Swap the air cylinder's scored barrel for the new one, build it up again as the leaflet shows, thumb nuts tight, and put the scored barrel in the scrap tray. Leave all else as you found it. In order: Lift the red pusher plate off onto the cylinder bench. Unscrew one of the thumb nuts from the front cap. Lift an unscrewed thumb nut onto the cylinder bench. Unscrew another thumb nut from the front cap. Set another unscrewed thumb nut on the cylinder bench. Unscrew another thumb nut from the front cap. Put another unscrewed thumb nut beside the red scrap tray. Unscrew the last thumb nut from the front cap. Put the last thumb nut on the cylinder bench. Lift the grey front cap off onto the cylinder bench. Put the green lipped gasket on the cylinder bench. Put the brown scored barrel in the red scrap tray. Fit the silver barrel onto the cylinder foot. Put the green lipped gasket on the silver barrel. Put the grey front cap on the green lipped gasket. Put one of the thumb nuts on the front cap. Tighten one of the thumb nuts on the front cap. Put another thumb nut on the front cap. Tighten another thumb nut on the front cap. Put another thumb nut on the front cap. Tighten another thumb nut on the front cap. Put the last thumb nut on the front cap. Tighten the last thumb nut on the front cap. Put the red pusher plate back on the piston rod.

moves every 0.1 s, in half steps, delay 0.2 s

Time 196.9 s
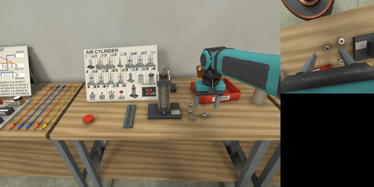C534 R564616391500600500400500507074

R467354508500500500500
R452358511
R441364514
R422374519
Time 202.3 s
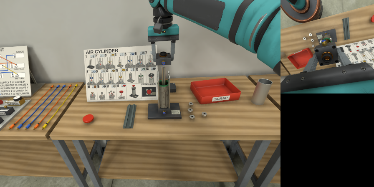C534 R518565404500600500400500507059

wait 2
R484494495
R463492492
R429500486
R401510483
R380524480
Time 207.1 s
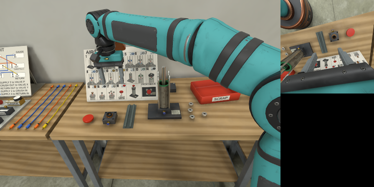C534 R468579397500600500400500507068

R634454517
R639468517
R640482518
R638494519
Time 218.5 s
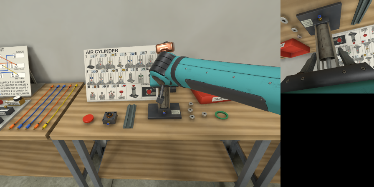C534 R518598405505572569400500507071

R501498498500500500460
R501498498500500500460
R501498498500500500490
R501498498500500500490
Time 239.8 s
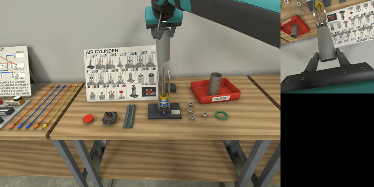C534 R518541405505572569400500508054

hold
hold
hold
R503498499
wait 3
R502520497
R504542498
R503564499
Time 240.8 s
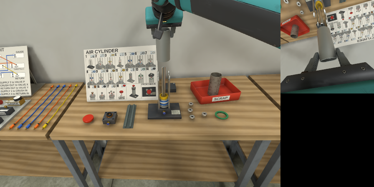C534 R518541405505572569400500508054

R501568498
R501562498
R500552496
R502544497
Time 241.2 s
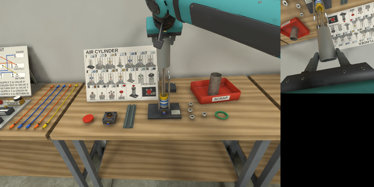C534 R518551405505572569400500508054

R502546497
R501562498
R500588500500500500497
R500606500
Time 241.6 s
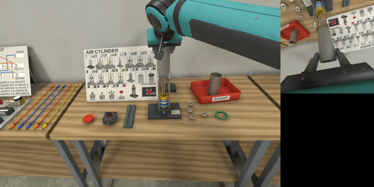C534 R518558405505571570400499507054

R500616500498500499500
R499612506
R498598508
R500580507
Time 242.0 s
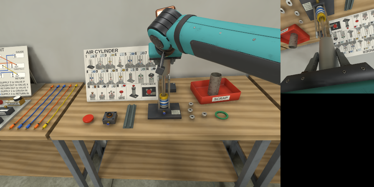C534 R518572404505570571400499508054

R499562506496500500497
R501500503500500500500
hold
hold
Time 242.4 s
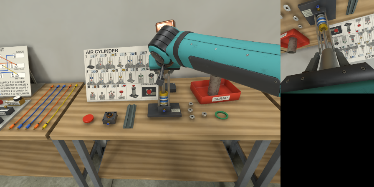C534 R518578404505571571400499507050

R501500503500500500497
hold
R499500502500500500497
R500498500
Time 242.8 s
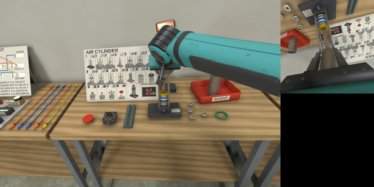C534 R518578404505571571400499508046

R498498499500500500497
R499498497
R499498497500498500497
hold
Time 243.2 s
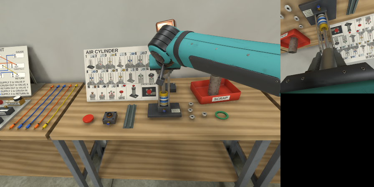C534 R518578403505571571400499508040

R499498497500498500497
R500498493501500498500
R500498488
R499498486
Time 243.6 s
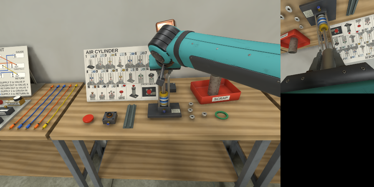C534 R518578403505571570400499508036

R500498484
R500498484
R500498484
R499498486
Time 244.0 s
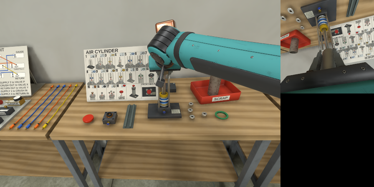C534 R518578400506571570400500508036

R499498486
R499498486
R500498481
R500496481
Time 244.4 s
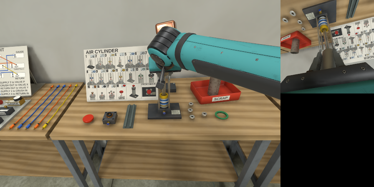C534 R518578398506571570400500508035

R500496484
hold
hold
hold
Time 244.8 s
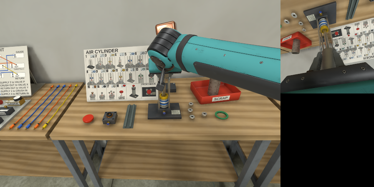C534 R518578395506571571400500508035

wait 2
R501498498497500501500
R499498497492500502500
R501496498486500501500
R501496498483500501500
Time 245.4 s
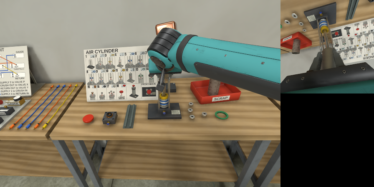C534 R518578395505571570400500508035

R501496498480500502500
R500496496480500502500
R500496496480500502500
R499496497481500500500
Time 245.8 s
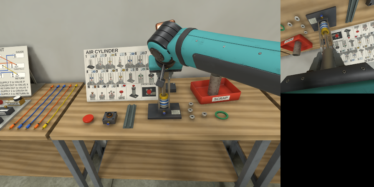C534 R518578395505578563400500508035

R499496497481500500500
R499498497483500501500
R501498498486500501500
R501496498488500500505
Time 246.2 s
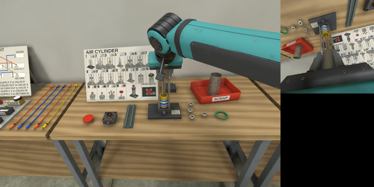C534 R518578395504584554400500508035

R501496498493500500500
hold
hold
R501498498500500500504
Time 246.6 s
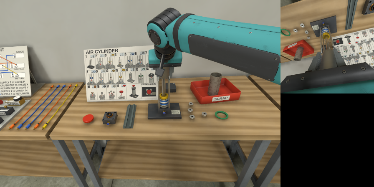C534 R518577395504587549400500508040

hold
R501498498500500500503
hold
R501498498500500500504
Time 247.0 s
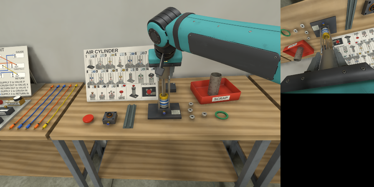C534 R518577395503587549400500508047

hold
R501498498500500500503
hold
R502498497500500500504
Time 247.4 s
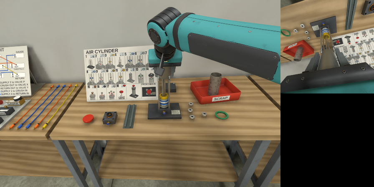C534 R518577395504587548400500508054

hold
R502498497500500500506
R501498498
hold
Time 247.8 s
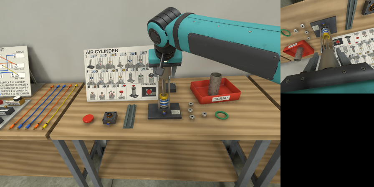C534 R518577395504587548400500508064

hold
R498480487507502500510
R499464478513502498500
R498454476520504498500
R500456481526504499500
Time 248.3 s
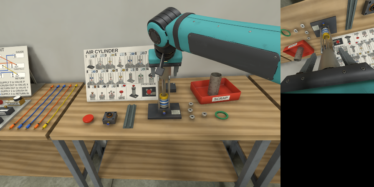C534 R518576394504587550400500508074

R498460492532506498500
R498464499537508496500
R500466504540508496500
R501472505541506494500
